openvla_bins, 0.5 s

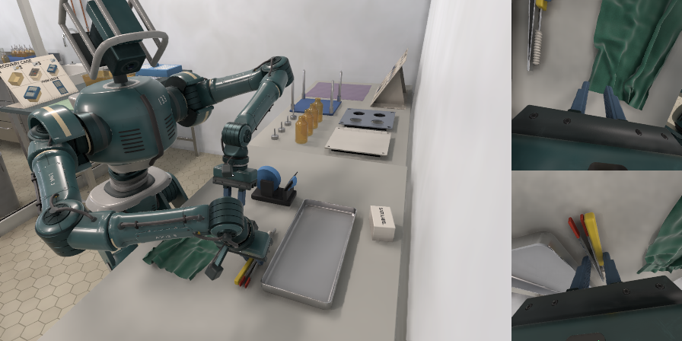R -4 201 761, 24 56 80, -91 -15 38, 23. L -60 109 903, -5 96 26, -91 -15 38, 28. Base. Camera 1440, -5 -88 -48

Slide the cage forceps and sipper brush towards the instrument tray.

129 131 129 128 128 128 41 128 128 128 128 128 128 65 128 128 128
